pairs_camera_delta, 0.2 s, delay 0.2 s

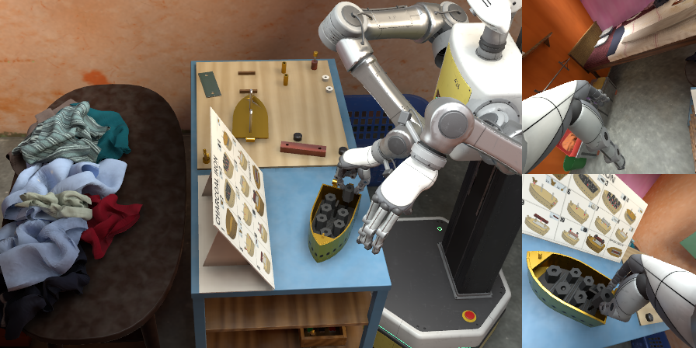R 239 37 1848, -4 70 71, -91 -31 26, 11, tips 15 31 134, 16 69 135, 7 48 68, -11 47 60. L 238 94 1303, -3 71 71, 72 -48 51, 104, tips 9 10 133, 25 -112 135, 7 -113 135, -11 -113 131. Base. Camera 1446, 3 -71 -71

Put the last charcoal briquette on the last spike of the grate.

R: position x=+0 y=+8 z=+7 rotation rx=-0.3 ry=-0.1 rz=-0.1 grip=-11 thumb thumb_x=+1 thumb_y=+20 thumb_z=-6 index index_x=+3 index_y=-18 index_z=-6 middle middle_x=+0 middle_y=+0 middle_z=+0 ring ring_x=+0 ring_y=-1 ring_z=+0 | L: position x=+0 y=-1 z=+0 rotation rx=+0.0 ry=-0.1 rz=+0.1 | base forward=+0 left=+0 turn_left=+0.0
